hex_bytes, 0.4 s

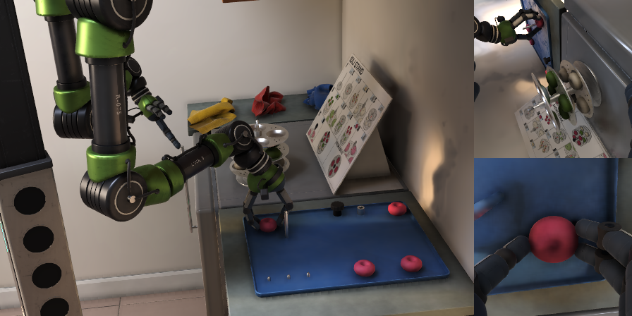R 22 825 1386, -1 100 0, -100 -1 0, 38, tips 0 -28 146, 12 28 147, -12 26 147. L -240 718 1756, 57 35 -74, 9 87 48, 126, tips 0 75 145, 12 -74 147, -12 -74 147. Base. Camera 1704, -3 42 91, 100 7 0

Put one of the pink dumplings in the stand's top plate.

8077FB786800800800D258008207F78007E17F78007F67F6800800800800800800000800800800800800800800800800800800800
